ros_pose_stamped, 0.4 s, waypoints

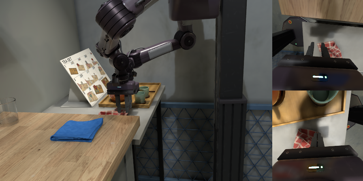R 355 -92 36, -1 0 -100, -98 20 1, 2. L 339 123 102, 0 0 -100, 99 -10 0, 24. Base. Camera 111 1169 515, 15 -94 -30, -99 -14 -7
right_pose: {position: {x: 0.3552, y: -0.0922, z: 0.0363}, orientation: {x: 0.633, y: -0.774, z: -0.002, w: 0.002}}
right_gripper: {position: 0.0016}
left_pose: {position: {x: 0.3392, y: 0.1228, z: 0.1017}, orientation: {x: -0.742, y: -0.670, z: -0.002, w: 0.001}}
left_gripper: {position: 0.0240}
base: {forward: 0.0000, left: 0.0000, turn_left: 0.000}

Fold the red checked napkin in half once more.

right_pose: {position: {x: 0.3552, y: -0.0918, z: 0.0358}, orientation: {x: 0.633, y: -0.774, z: -0.002, w: 0.002}}
right_gripper: {position: 0.0008}
left_pose: {position: {x: 0.3416, y: 0.1166, z: 0.0921}, orientation: {x: -0.729, y: -0.685, z: -0.001, w: 0.001}}
